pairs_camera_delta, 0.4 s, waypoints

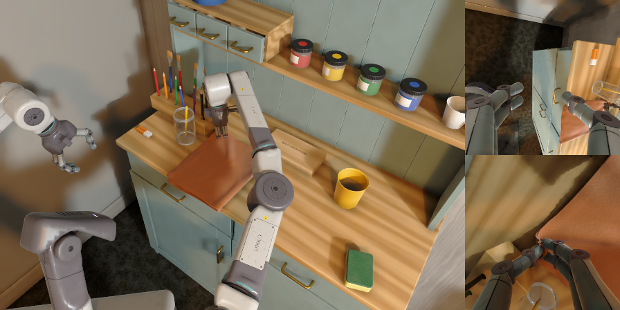R -40 -82 1285, 4 50 86, 14 85 -50, 0, tips 0 -8 146, 12 7 148, -12 7 148. L -430 2 1052, 20 46 87, 58 -77 27, 61, tips 0 39 145, 12 -38 147, -12 -39 147. Camera 1727, 2 -69 -72

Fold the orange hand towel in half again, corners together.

R: position x=+0 y=+0 z=+12 rotation rx=+0.2 ry=-0.1 rz=-0.1 thumb thumb_x=+0 thumb_y=+12 thumb_z=-5 index index_x=+0 index_y=-10 index_z=-5 middle middle_x=+0 middle_y=-10 middle_z=-4 | L: position x=+1 y=+0 z=-1 rotation rx=+0.0 ry=+0.0 rz=-0.1 grip=-1 index index_x=+0 index_y=-1 index_z=+0 middle middle_x=+0 middle_y=-1 middle_z=+0
